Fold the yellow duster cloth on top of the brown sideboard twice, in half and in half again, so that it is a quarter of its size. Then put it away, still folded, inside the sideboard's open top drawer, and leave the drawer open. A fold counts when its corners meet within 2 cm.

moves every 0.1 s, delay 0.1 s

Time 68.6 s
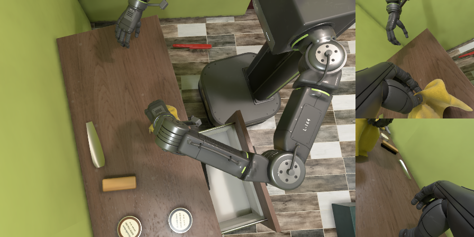C577 R461704360487596476453473416045t513510604i518568605m504568605r490569602l477570592e502642455 L490697293500600500546500411000t514462602i518451605m503453604r490456602l477455592e569664251

R499508467490483504500
R498508468490484504500e488486456
R498508468490484504500e489492456
R499508468490484503500e489507460
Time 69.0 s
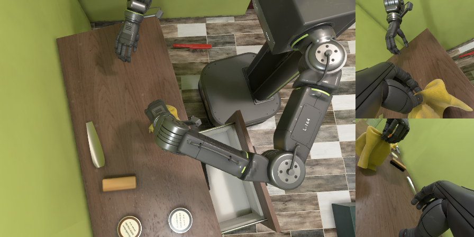C577 R460707348488592462473460412045t513510604i518568605m504568605r490569602l477570592e497638441 L490697293500600500546500411000t514462602i518451605m503453604r490456602l477455592e569664251

R499509468490484502500e490515463
R499509468491484501500e491520462
R498509468490484501500e493523461
R499508470491485501500e494528464
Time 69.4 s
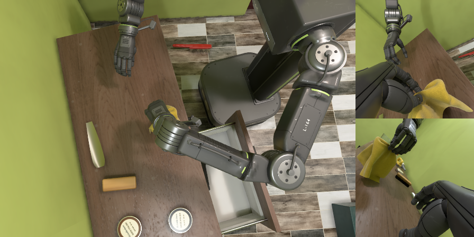C577 R460710335495586450492450414045t513510604i518568605m504568605r490569602l477570592e494643427 L490697293500600500546500411000t514462602i518451605m503453604r490456602l477455592e569664251

R500506479493489500500e497524476
hold
hold
hold
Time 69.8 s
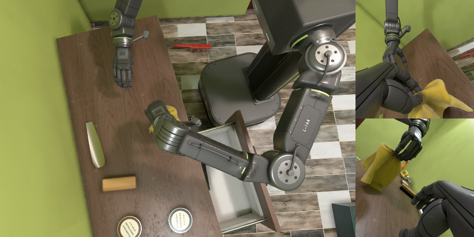C577 R460712328502583444502444417045t513510604i518568605m504568605r490569602l477570592e493649421 L490697293500600500546500411000t514462602i518451605m503453604r490456602l477455592e569664251

hold
hold
hold
hold
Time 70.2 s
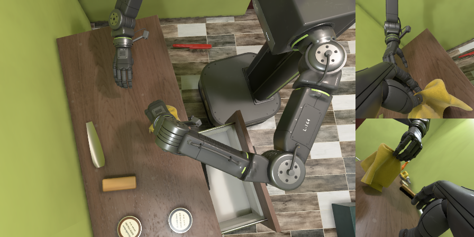C577 R460712328502583444502444418045t513510604i518568605m504568605r490569602l477570592e493649422 L490697293500600500546500411000t514462602i518451605m503453604r490456602l477455592e569664251

hold
hold
L502507498502500502500
L504515495504501503500
L507518489507500504500
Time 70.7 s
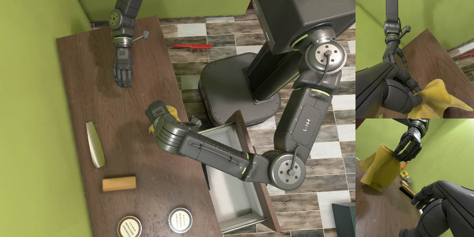C577 R460712328502582443502443418045t513510604i518568605m504568605r490569602l477570592e493649422 L490698293499600501546502411000t514462602i518451605m503453604r490456602l477455592e569664250

L509516485508500505500
L510514484509500505500
L509513484508500505500
L509513485508500504500
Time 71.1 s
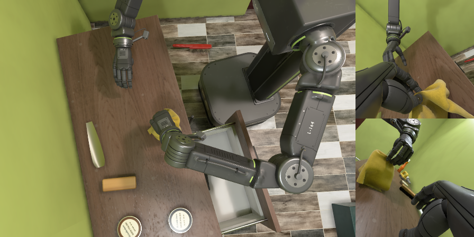C577 R460712328502583444502443418045t513510604i518568605m504568605r490569602l477570592e493649422 L493704288494599512545513412000t514462602i518451605m503453604r490456602l477455592e576668249

L508512487507500504500
L506508492
L503504497502500501500
hold
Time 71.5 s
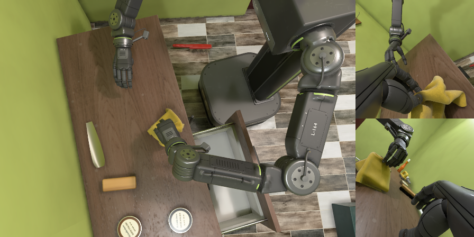C577 R460712328502583444502444418045t513510604i518568605m504568605r490569602l477570592e493649422 L495708284489598519545522413000t513462602i518451605m503453604r490456602l477455592e581670248

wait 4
L501499502
hold
hold
hold
L504499496498500499500
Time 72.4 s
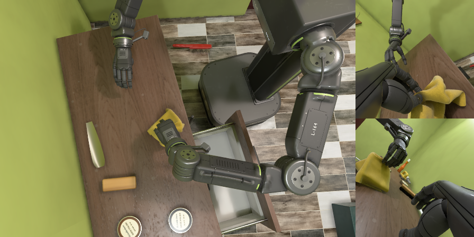C577 R460712328502583444502444418045t513510604i518568605m504568605r490569602l477570592e493649422 L495709284490598519545522413000t513462602i518451605m503453604r490456602l477455592e581670248

L507501492496500498500
L509502489495500497500
L509504488495500497500
L508506489
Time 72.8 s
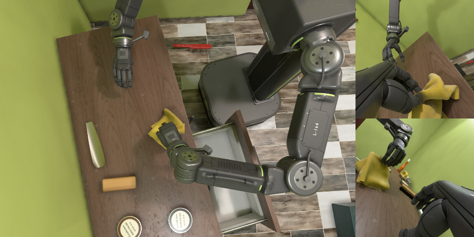C577 R460712328502583444502443418045t513510604i518568605m504568605r490569602l477570592e493649422 L498709280493599514545516412000t513462602i518450605m503453604r490456602l477455592e583669247

L508507490498500499500
L507509492
L505509494
L503507497
